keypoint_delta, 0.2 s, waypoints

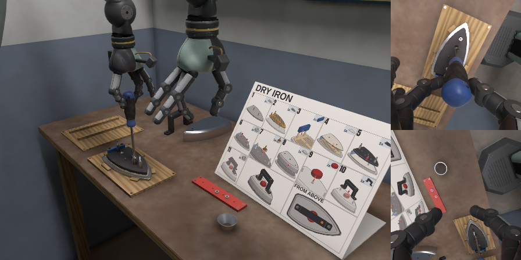R 12 247 610, 0 100 0, -90 0 -44, 36, tips 0 -28 145, 23 102 130, 0 26 146, -23 102 129. L -187 313 857, 0 100 0, -52 0 -86, 27, tips 0 24 144, 23 -78 145, 0 -21 146, -23 -78 145. Base. Camera 550, 0 43 90, 100 1 0

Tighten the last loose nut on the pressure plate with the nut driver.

R500500500504500502496500498t500499500i500501500m500500500r500501499 L500500499506499513493499487t500472488i500500500m500540478r500500500 B500500500
